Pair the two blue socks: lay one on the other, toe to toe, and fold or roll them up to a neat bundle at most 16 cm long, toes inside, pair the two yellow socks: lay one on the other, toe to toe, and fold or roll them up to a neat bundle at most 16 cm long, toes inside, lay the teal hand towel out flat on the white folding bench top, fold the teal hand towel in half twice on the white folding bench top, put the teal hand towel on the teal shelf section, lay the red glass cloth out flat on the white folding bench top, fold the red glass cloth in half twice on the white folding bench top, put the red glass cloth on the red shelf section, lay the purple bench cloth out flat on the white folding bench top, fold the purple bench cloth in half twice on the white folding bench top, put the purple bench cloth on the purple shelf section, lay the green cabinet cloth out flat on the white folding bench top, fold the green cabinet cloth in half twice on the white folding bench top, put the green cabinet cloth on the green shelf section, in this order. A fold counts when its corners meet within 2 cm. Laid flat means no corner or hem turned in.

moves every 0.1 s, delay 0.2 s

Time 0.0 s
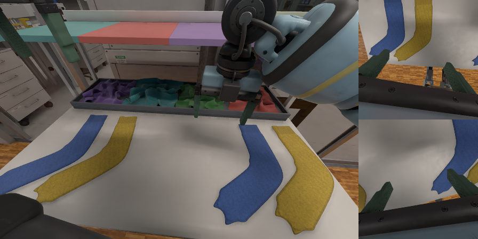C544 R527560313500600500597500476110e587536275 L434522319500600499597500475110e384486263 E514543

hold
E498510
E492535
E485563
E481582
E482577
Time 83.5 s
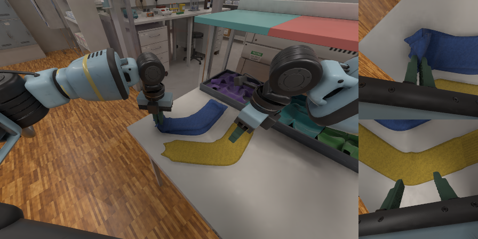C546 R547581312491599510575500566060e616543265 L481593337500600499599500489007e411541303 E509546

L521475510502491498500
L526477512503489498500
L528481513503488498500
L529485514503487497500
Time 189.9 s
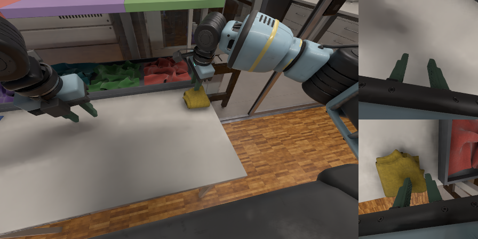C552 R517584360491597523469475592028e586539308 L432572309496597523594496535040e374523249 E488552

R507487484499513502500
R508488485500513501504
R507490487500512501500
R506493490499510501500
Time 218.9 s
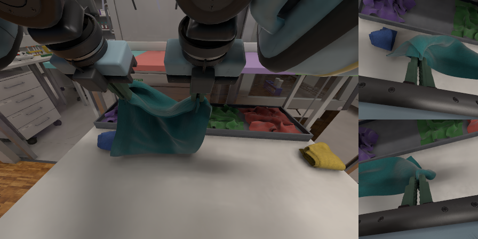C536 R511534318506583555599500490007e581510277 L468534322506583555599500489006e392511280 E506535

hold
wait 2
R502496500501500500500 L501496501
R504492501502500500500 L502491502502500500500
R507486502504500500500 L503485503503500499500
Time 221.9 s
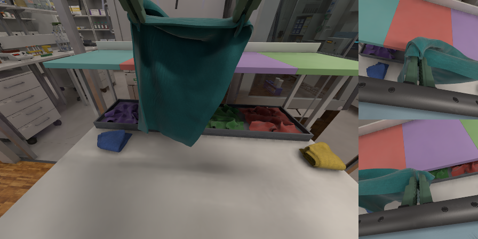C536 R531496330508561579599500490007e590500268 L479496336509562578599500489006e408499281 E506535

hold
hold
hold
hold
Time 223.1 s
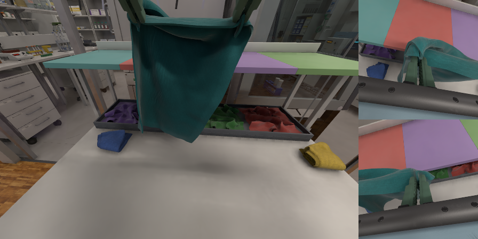C536 R531496330508561579599500490007e590500268 L479496336509562578599500489006e408499281 E506535

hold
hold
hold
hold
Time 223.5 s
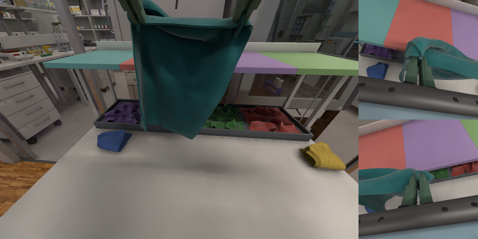C536 R531496330508561579599500490007e590500268 L479496336509562578599500489006e408499281 E506535

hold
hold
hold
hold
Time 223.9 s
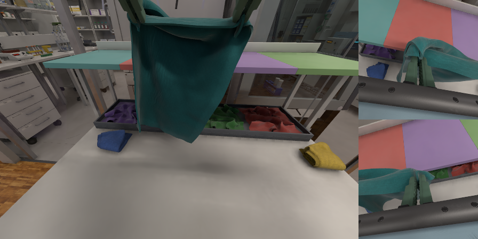C536 R531496330508561579599500490007e590500268 L479496336509562578599500489006e408499281 E506535

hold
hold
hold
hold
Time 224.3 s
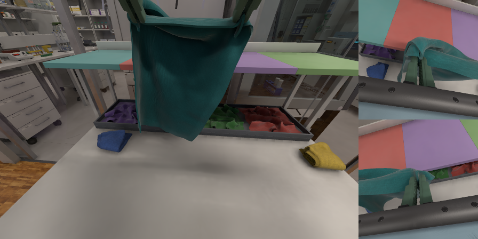C536 R531496330508561579599500490007e590500268 L479496336509562578599500489006e408499281 E506535

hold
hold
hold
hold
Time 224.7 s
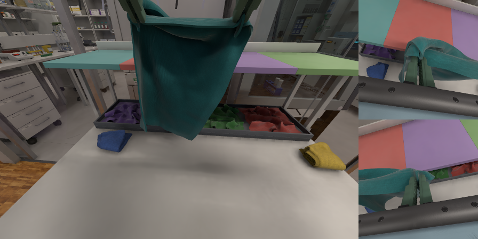C536 R531496330508561579599500490007e590500268 L479496336509562578599500489006e408499281 E506535

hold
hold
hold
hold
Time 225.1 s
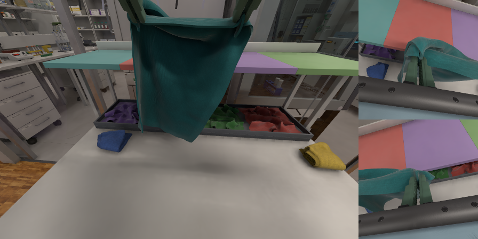C536 R531496330508561579599500490007e590500268 L479496336509562578599500489006e408499281 E506535

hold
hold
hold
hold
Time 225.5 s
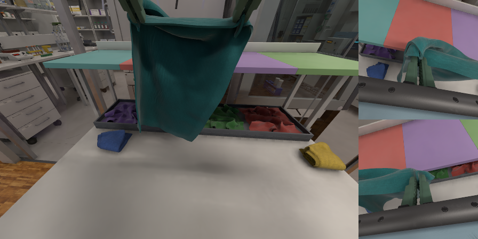C536 R531496330508561579599500490007e590500268 L479496336509562578599500489006e408499281 E506535

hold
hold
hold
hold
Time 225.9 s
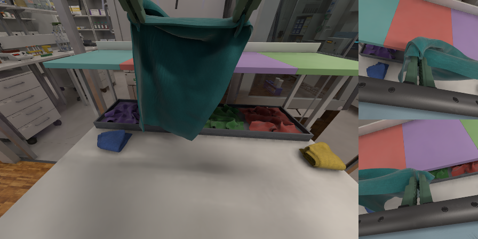C536 R531496330508561579599500490007e590500268 L479496336509562578599500489006e408499281 E506535

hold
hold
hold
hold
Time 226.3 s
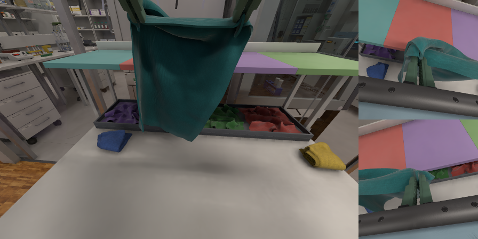C536 R531496330508561579599500490007e590500268 L479496336509562578599500489006e408499281 E506535

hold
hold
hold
R503501504 L502502504
R506504508499500500500 L506504508
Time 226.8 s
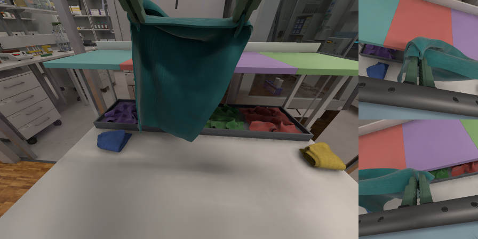C536 R531496330508561579599500490007e590500268 L479496336509562578599500489006e408499281 E506535

R511507515 L511507514499499500500
R515510520499500500500 L514508519
R518512523498500500500 L517511523499500500500
R519513524497500500500 L518513525498500500500
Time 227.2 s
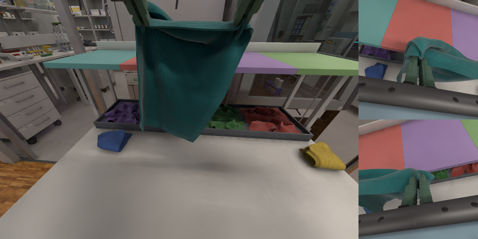C536 R533497334508562578599500490007e592502269 L482497339508563577599500489006e411499282 E506535

R519514522 L518514524
R517515520498500500500 L517515521499500500500
R514515515497500500500e506507501 L513515515498500501500e515503505
R510515509 L509514510498500501500
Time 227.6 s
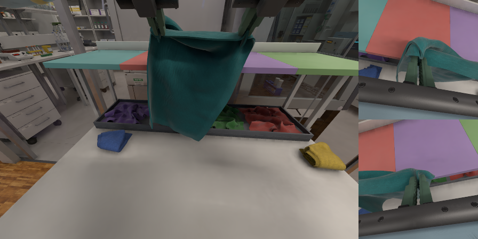C536 R541503344508565576599500490007e595507270 L489503349508565575599500490006e419502286 E506535

R506513502498500500500 L505512504498500500500
R503514498497500500500 L503513500497500500500
R502514496497501500500 L501514497497500500500
R502515495497501500500 L501515496497500500500
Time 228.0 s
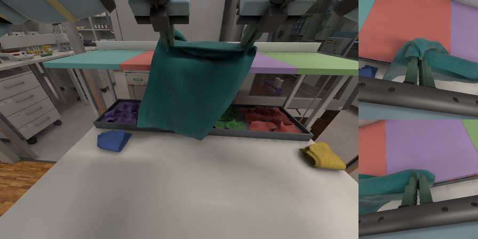C536 R545509348507567574599500490007e597510271 L494509354508568573599500490006e423504289 E506535

R501515494496500500500 L501516496497500500500
R501516493496500500500 L501517495496500501500
R500517492496500500500 L500517494496499501500
R500518491496500500500 L499518493496499500500
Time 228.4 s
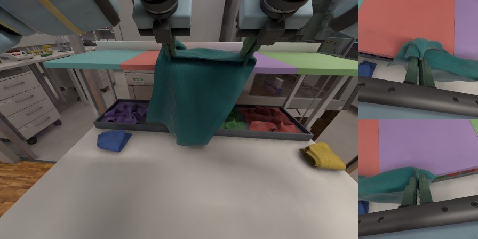C536 R546516346507571570599500490007e599513271 L495515353508571570599500489006e423506290 E506535

R500520488495500501500 L499520491495500500500e495504502
R500522485494500501500 L499521489494500501500
R500523481493500500500 L499523484493500501500
R499525478493500500500e508506497 L498526481493500501500
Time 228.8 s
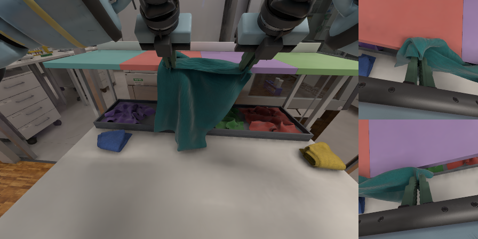C536 R546524342507575566599500490007e602516271 L495523349507575566599499490006e422509291 E506535

R498525475492500501500 L497527477492500501500
R498525471492500501500 L498527474492500501500
R498526469492501500500 L498526472491500501500
R497527470491501500500 L498527471491500501500e494506501
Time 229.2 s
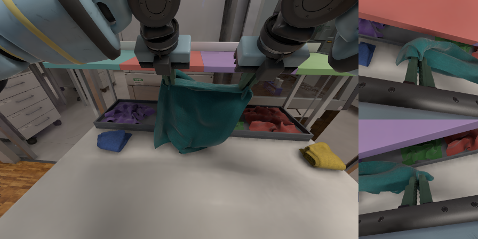C536 R545534333506581558599500490007e606520270 L494534341506581558599500489006e419512292 E506535

R497527471491500501500 L497528471491499501500
R497528471491500501500e509503495 L498528472492499501500
R498527471491500501500e509497492 L498527473492500501500
R498526472491500501500e507500494 L498526474491500501500
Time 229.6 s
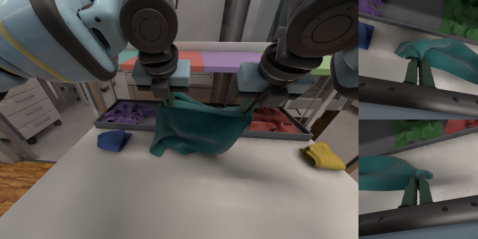C536 R544545320505588548599500489007e609524269 L493545329505588547599499490006e416516293 E506535

R497527471491500500500 L497528474491500501500
R498527472491500500500 L497527474491500501500
R498528472491500501500 L497528473491500501500
R498529472491500501500 L497528472491500501500
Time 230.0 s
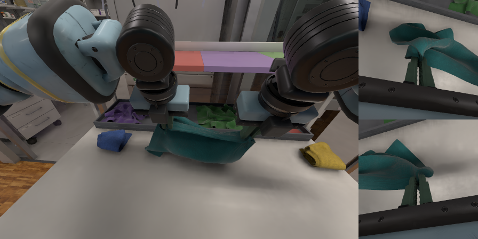C536 R542557308504593536599500489007e612525267 L492557318504593536599500490006e414520294 E506535

R498528473492500501500 L497527474492500501500
R498527473492500501500 L497527475492500501500e498510502
R498524475492500501500 L498525477492500501500
R498523477493500500500 L498523477493500501500
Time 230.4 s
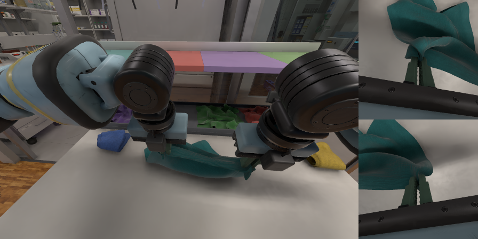C536 R541569296503597525599500489007e614531267 L491569306503597524599499490006e413527296 E506535

R498523478493499500500 L498523478493500501500
R497523478493499500500 L497522479493500501500
R498523478493500501500 L498523479493500501500
R498523478493500501500e500510500 L498523479493500501500
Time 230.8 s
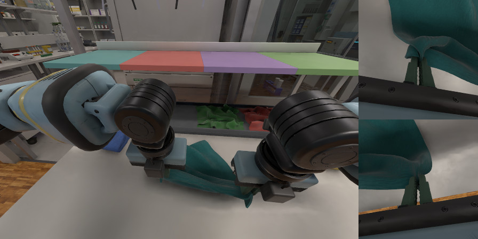C536 R540580286502599514599500490007e615536267 L490580297502599514599500489006e413532297 E506535

R498522479493500500500 L498523479493500501500
R498522479493500500500 L497522479494500500500
R498521480494500501500 L498521480494500500500
R499519482494500501500 L498518482494500501500
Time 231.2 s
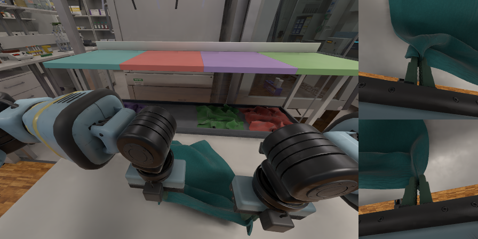C536 R539590276501600504599500490007e615541268 L489589287501600504599500489006e413538298 E506535

R499516485495500500500 L499516485495500501500
R499513488496500500500 L499513488496500500500
R499509491 L499510491e500503500
R500505494498500500500 L499506495499499500500
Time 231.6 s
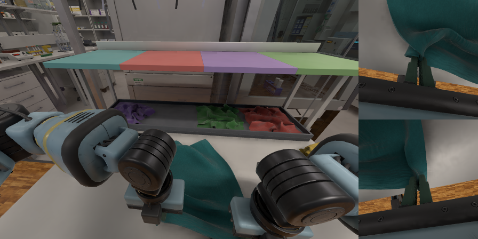C536 R538598269500600496599500489007e615547268 L488598280500600495599500489006e413544298 E506535

R500502497 L499502498
L500501499499500500500
hold
L500500500
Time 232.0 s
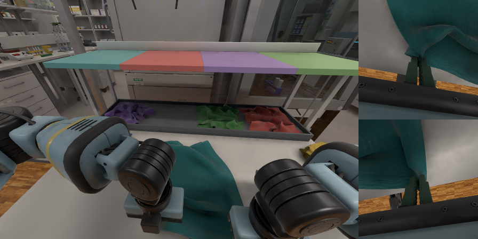C536 R538601266500600493599500489007e615549268 L488600277500600493600499490006e413545298 E506535

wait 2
R500503500501500500500 L499502500501500501500
R500505500502500500500 L499505500502500500500
R500508500503500500500 L500508500503500500500
R500509500504500500500 L500509500504500500500
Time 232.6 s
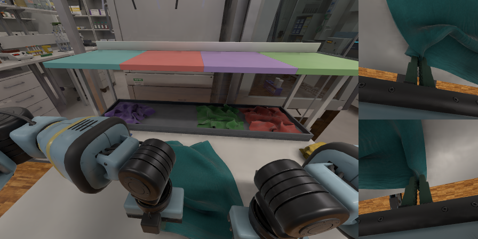C536 R538601266500600493599500489007e615549268 L488601277500600493599500490006e413545298 E506535

R500509500504500500500 L500508500504500500500
R500506500503500500500 L500506501503500500500
R500504500
hold
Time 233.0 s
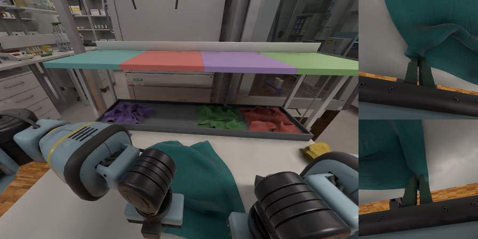C536 R538605266499600499599500489007e615551268 L488604277500600498599500490006e414546298 E506535

hold
hold
R502504500500499499505 L498506500499500500515
R504505499500499499509 L496508501499500500511
R505504499 L496506501
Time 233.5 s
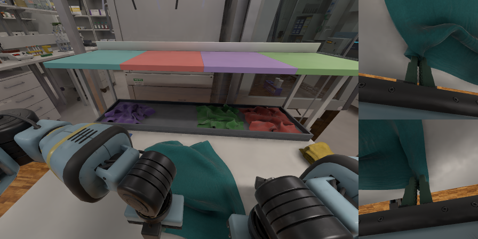C536 R538605266499600500599501489007e615551268 L488604277500600500599500490006e414546299 E506535

R505504499499500500509 L495505501500500501508
R506504500 L495505501
R505504500499500500508 L495505500500500501511
R505504500 L495505500
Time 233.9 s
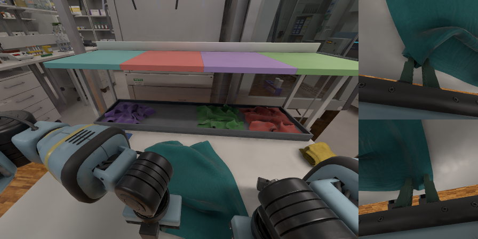C536 R540605266500600501600500490024e617551267 L487605277500600499599500489021e413547298 E506535

R504504501499500500508 L495505500499500500509
R503504501 L494505501
L495505501
hold
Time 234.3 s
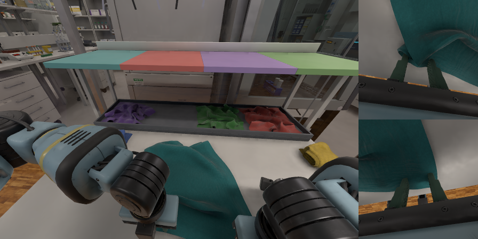C536 R541605266499600500600501490040e619551265 L485605278500600500599500489041e411547298 E506535

hold
L498505500
hold
R501504500500501499525 L498504500500500501524
R501501501 L498502501
R501497501 L499498501
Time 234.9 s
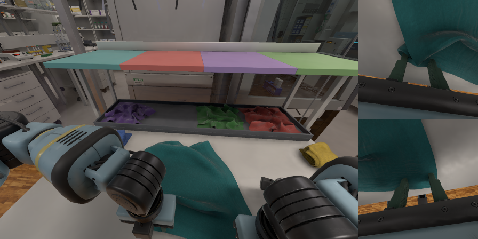C536 R541605266499600500600501490040e619551265 L484605278501600499599499489041e409547297 E506535

R501492501 L500492501
R500486501e500487501 L500486501
R500482502 L500483502
R500482502 L500483502500500501500
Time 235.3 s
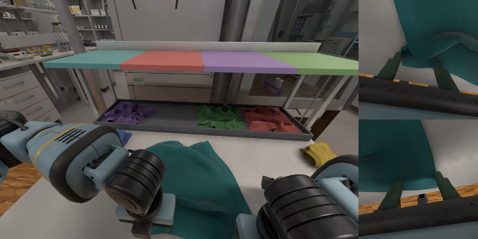C536 R542603266500600500599500490065e619550265 L484604278500600499599500489065e409546297 E506535

R500484502 L501484503
R502487503 L500486503
R508489507 L493488507500501500500
R517489511500498500500 L485489512500502500500e481492492
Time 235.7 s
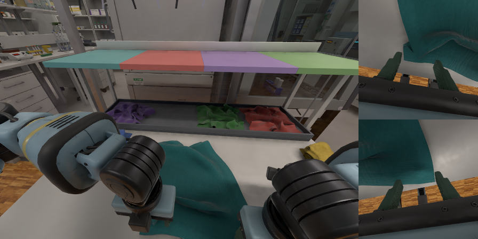C536 R542596266500600500599500490065e619544265 L484596279499600499599501489065e409542297 E506535

R526490515500497499500 L478489516499503500500e473492488
R533491517500496499500 L472490519500504500500
R539491519500495500500 L465491522500505500500
R543490522500495500500 L461491524500506500500
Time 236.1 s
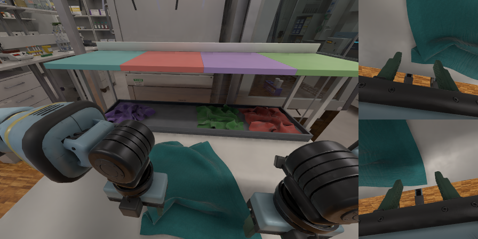C536 R549592271501600500600499492065e624543259 L478592284499600499599501487065e402540294 E506535

R544491522500495500500 L460491524500506500500
R543493522500495500500 L462492523500505500500
R540493519500495499500 L466493522500504501500
R534494516500496499500 L471495519500504501500
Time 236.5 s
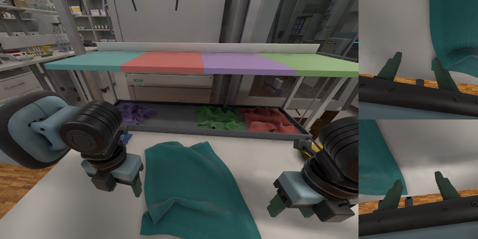C536 R566588280500600500600500499065e634543245 L462588294500600499598500478065e386540285 E506535

R524496512500497499500 L479496513500503501500
R516497508500498500500 L486497508500502500500
R508499504501499500500 L493499504
L498500502
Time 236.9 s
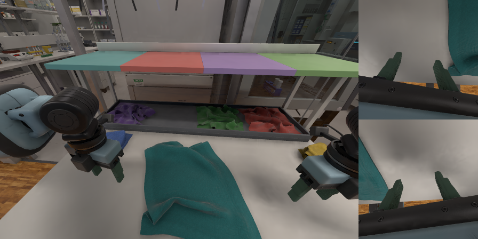C536 R581586287501600499600500506065e638544237 L450586301499600499596500473065e377541278 E506535

hold
hold
hold
hold
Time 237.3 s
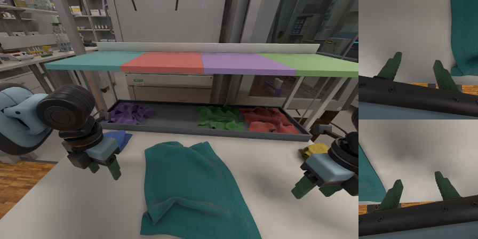C536 R583586288500600500600500506065e638544236 L448586303499600499596500472065e376541276 E506535

hold
L501500500
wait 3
E497508
E489529
E481553
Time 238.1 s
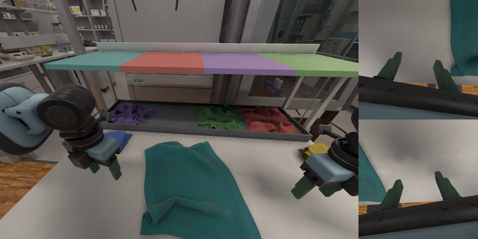C536 R583586288501600500600499506065e638544236 L448586303499600499596500472065e377541277 E506535

E477565
E481553
hold
hold
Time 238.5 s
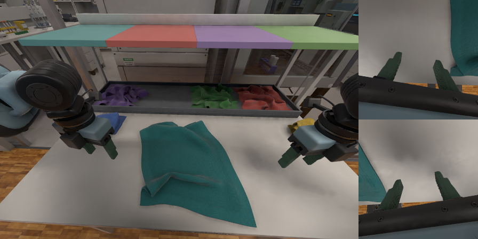C546 R579582295501600500599499513065e638540246 L444582301499600499598500478065e374537271 E502545

hold
hold
hold
hold
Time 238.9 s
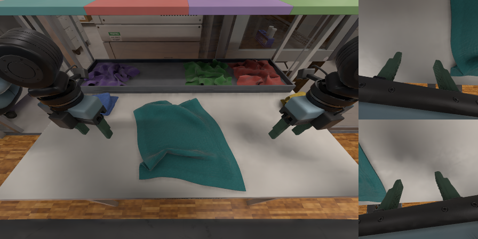C552 R576580299501600500599499516065e637538253 L441580300499600499598500482065e372535267 E500552

hold
L500501500
Re500498500 Le500498499
Re500496500 Le501496499
R500501500e500493499 Le500494498
Re500492499 Le501493498
Re500490498 L500501500e500491498
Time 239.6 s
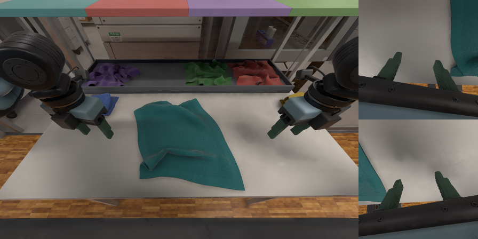C552 R576581300501600500599499516065e637538253 L441581300499600499598500482065e372536267 E500552

Re500489498 Le500491498
Re500489498 Le501491498
R500501500e499487498 Le501489498
Re499486498 Le501487498
